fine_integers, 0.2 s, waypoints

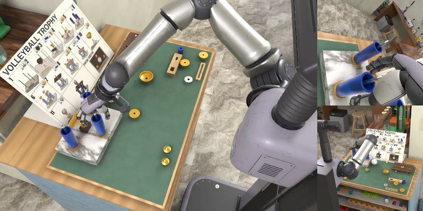R 549 21 134, 0 0 -100, 81 58 0, 56, tips 12 5 105, 20 73 106, 6 74 105, -8 34 54. Base. Camera 207 372 866, 19 -53 -83, -94 -33 -1
54893,2052,13388,14376,27933,-64,5620,1222,466,10475,1967,7334,10575,586,7358,10536,-816,3387,5405,0,0,0

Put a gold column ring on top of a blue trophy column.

54872,2043,13567,14378,27931,-57,5657,1229,454,10475,1962,7362,10574,582,7388,10537,-820,3383,5479,-2,11,3
